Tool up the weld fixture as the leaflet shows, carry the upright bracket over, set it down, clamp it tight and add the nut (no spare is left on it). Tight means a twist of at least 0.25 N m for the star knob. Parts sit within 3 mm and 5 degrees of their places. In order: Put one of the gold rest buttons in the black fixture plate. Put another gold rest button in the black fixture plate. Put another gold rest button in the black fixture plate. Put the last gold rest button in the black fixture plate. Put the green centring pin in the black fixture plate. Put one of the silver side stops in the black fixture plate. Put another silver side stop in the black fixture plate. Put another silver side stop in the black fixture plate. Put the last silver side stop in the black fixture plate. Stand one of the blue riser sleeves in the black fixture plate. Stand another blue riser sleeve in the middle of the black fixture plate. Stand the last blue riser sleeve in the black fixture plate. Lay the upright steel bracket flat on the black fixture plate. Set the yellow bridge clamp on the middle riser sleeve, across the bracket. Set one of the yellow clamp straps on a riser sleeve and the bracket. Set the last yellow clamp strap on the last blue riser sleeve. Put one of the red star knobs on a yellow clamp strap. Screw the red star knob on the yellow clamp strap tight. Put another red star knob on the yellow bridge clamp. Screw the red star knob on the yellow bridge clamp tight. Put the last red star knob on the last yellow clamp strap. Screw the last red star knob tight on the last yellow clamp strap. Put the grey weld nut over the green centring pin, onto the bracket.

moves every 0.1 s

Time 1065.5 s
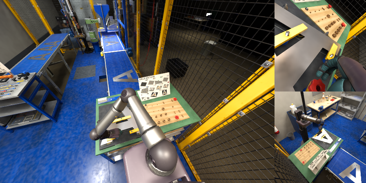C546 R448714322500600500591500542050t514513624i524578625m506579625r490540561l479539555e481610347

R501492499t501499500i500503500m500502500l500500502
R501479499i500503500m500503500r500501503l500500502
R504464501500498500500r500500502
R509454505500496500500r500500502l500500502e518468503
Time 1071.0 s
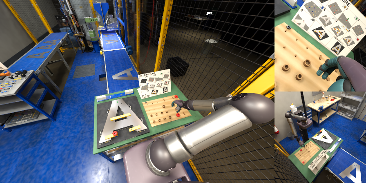C546 R587686372501600500471500596054t515512624i524581625m506581625r490541566l478539560e587565294

R549533501500490502500
R535541500500493501500
R520542500
R510537500
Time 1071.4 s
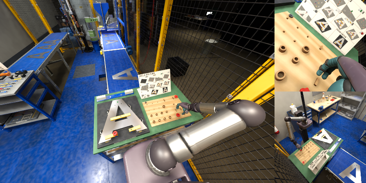C546 R600698373499600500462500593054t515512624i524581625m506581625r490541566l478539560e595578297

R503524500
hold
hold
hold
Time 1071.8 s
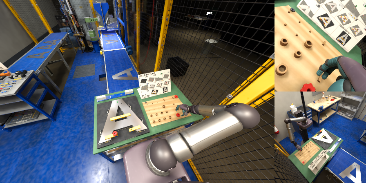C546 R601705373500600500462500592054t515512624i524581625m506581625r490541566l478539560e597584297

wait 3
R498499499
hold
R498499499
hold
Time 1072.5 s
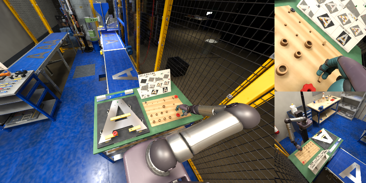C546 R601704373500600500462500592054t515512624i524581625m506581625r490541566l478539560e597584297

hold
R499511499
R500523498
R500531498
R500530498
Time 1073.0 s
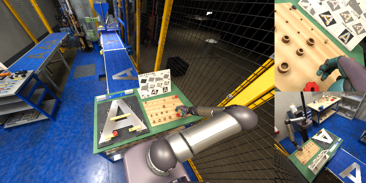C546 R601710373500600500462500592054t515512624i524581625m506581625r490541566l478539560e599588298

R499520499
hold
R499503499
Rt500506500i500494500m500494500
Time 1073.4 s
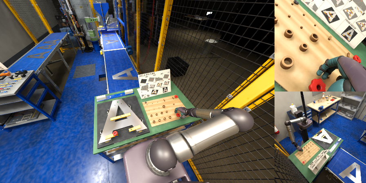C546 R601715373500600500462500592054t515512624i524581625m506581625r490541566l478539560e600593298

Rt500512500i500488500m500488500
Rt500512500i500488500m500488500
Rt500510500i500493500m500490500
Rt501505499i499498499m500497499l501500499
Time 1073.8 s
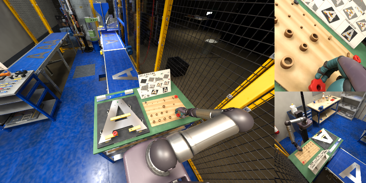C546 R601715372500600500462500592036t515520625i524571626m506572626r490541566l478539560e601593298

Rt502522494i498491497m500491496r500500498l501500498
Rt504536487i498483495m499484493r500500497l501500497
Rt504540484i498480494m499481492r500500497
Rt504540484i498478494m499479492r500500497l501500497
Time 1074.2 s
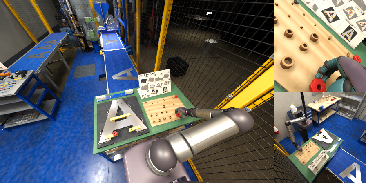C546 R601716372500600500462500592033t515523624i524570625m506572625r490541563l479539557e600593298

Rm499478492r500500497
Rr500500497l500500498
Ri496480494m500479492r500500497l500500498
Rt505538485i496481494m500480492l500500498
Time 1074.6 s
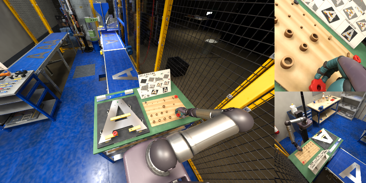C546 R601716372500600500462500592033t514522624i524569625m506571625r490540560l479539554e600593298

Rt504536486i497482495m500482493r500501497l500501498
Rt504535487i498483495
R499493500t504534488m499483493l500501499
R499482500t504533488r499501499l500501499
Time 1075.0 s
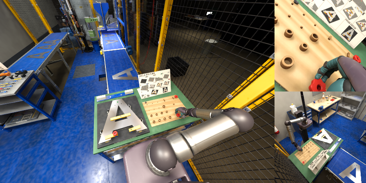C546 R601715372500600500462500592033t515522624i524570625m506571625r490541557l479540552e600593298

R499467500
R499452499i498484495r500501499l500501499
R492443498500498500500i498483495m500483494r500501499
R479441497500496500500
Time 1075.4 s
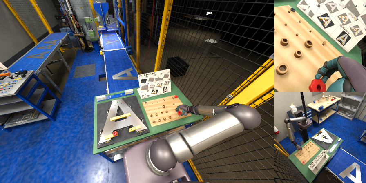C546 R601702373500600500462500592033t515522624i524570625m505571625r490542556l478542551e596582296

R461451497500492500500
R445467496500489500500
R434483495500487500500
R429493495500487500500
